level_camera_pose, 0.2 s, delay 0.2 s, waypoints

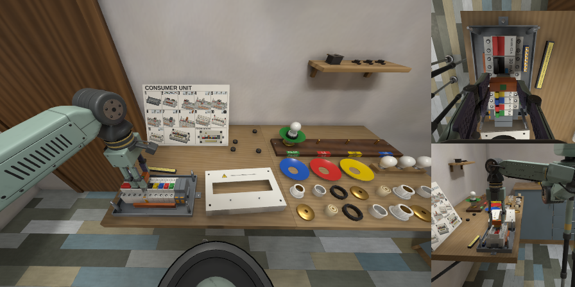R -240 390 276, 0 100 0, 2 0 100, 44. Base. Head 0 42. Camera 516, 0 67 74, 100 0 0
R440598319500600500502500600044 B500500500 E500500

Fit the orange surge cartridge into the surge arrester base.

R440598319500600500503500600035 E496500
